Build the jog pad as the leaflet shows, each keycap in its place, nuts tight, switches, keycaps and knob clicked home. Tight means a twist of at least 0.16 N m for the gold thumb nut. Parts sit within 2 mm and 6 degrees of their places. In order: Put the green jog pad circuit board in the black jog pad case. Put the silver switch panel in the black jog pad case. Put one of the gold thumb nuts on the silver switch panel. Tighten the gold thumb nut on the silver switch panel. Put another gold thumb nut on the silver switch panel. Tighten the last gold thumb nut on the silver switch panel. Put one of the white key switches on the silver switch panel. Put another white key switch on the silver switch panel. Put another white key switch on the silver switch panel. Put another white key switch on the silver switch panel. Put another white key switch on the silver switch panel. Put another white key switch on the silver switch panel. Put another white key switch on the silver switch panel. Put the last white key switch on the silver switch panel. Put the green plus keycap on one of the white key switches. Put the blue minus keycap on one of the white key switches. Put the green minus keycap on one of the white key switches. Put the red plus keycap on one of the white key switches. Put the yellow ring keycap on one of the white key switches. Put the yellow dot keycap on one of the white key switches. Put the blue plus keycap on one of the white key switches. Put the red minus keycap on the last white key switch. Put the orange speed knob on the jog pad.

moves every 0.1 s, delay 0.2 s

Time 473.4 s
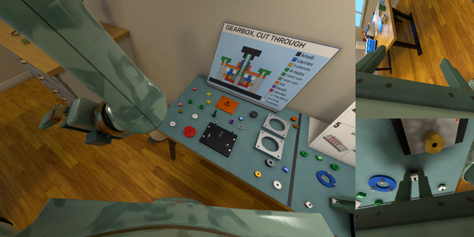C556 R637633248473594518445500416014e624547181 L440567285415553507553583518110e448477282

R500500500500500500514
hold
hold
hold
R499499500498500497500
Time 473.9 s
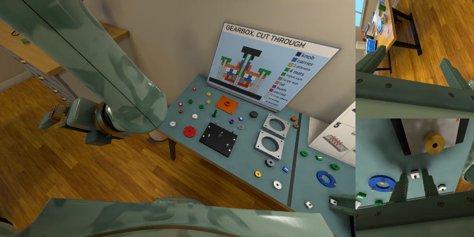C556 R637634248473594518445500416028e624547181 L440567285415553507553583518110e448477282

R498499500495500492500
R498500501493501489500
R498500501492501488500e506492508
R498499501491500488500
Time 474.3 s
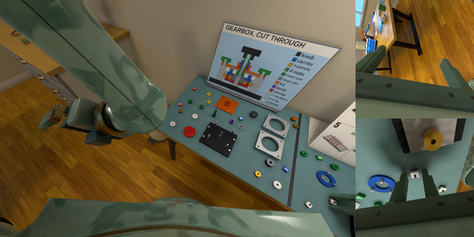C556 R637633248480597514445500417028e625545182 L440567285415553507553583518110e448477282

R498499501491500487500
R499499501493500490500
hold
hold
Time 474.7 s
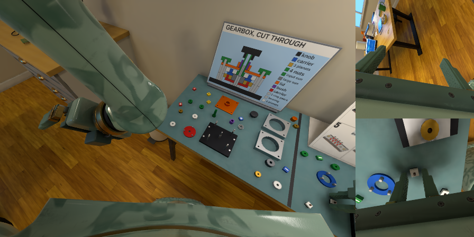C556 R636633249498600502445500417028e628541186 L440567285415553507553583518110e448477282

hold
R501500498500500499500
R503501496
hold
R501500498
